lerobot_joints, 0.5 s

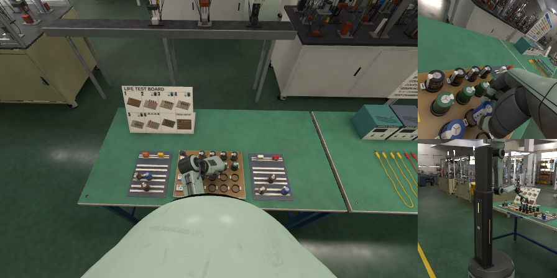R joints -12 -3 102 -35 -86 69, 509 -18 101, 0 0 -100, 52 -86 0, 25, tips 20 34 148, 31 78 150, 8 78 149, -14 52 67. Torso joints 809. Base. Head 0 55. Camera 102 0 978, 57 0 -82, 0 -100 0
{"j1.pos": -12.3, "j2.pos": -3.2, "j3.pos": 102.2, "j4.pos": -34.6, "j5.pos": -86.3, "j6.pos": 69.5, "grip.pos": 22, "thumb_x.pos": 19.7, "thumb_y.pos": 33.8, "thumb_z.pos": 148.2, "index_x.pos": 31.4, "index_y.pos": 77.9, "index_z.pos": 150.0, "middle_x.pos": 7.8, "middle_y.pos": 78.4, "middle_z.pos": 149.5, "ring_x.pos": -13.7, "ring_y.pos": 52.2, "ring_z.pos": 67.1, "t1.pos": 809.1, "forward.pos": 0.0, "left.pos": 0.0, "turn_left.pos": 0.0, "pan.pos": 0.0, "tilt.pos": 55.0}

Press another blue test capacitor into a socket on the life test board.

{"j1.pos": -12.3, "j2.pos": -3.3, "j3.pos": 99.5, "j4.pos": -34.7, "j5.pos": -84.0, "j6.pos": 71.2, "grip.pos": 9, "thumb_x.pos": 22.0, "thumb_y.pos": 62.4, "thumb_z.pos": 139.1, "index_x.pos": 28.9, "index_y.pos": 62.2, "index_z.pos": 145.1, "middle_x.pos": 7.0, "middle_y.pos": 64.6, "middle_z.pos": 144.3, "ring_x.pos": -13.7, "ring_y.pos": 52.2, "ring_z.pos": 67.2, "t1.pos": 809.1, "forward.pos": 0.0, "left.pos": 0.0, "turn_left.pos": 0.0, "pan.pos": 0.0, "tilt.pos": 55.0}
